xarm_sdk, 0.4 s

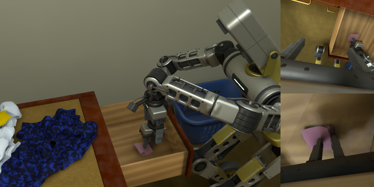R 434 -135 572, 20 1 -98, -98 -6 -20, 24. L 518 115 940, 0 0 -100, 0 -100 0, 110. Camera 853 943 1802, -25 -74 -62, -95 31 3
right.set_servo_cartesian([434.3, -135.2, 571.5, -168.5, -0.1, -86.8])
right.set_gripper_position(182)
left.set_servo_cartesian([518.3, 115.4, 939.7, -180.0, 0.0, 0.0])
left.set_gripper_position(850)

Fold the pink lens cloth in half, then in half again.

right.set_servo_cartesian([429.8, -135.3, 582.8, -172.5, -0.1, -86.8])
right.set_gripper_position(218)
left.set_servo_cartesian([518.3, 115.6, 940.0, -180.0, 0.0, 0.0])
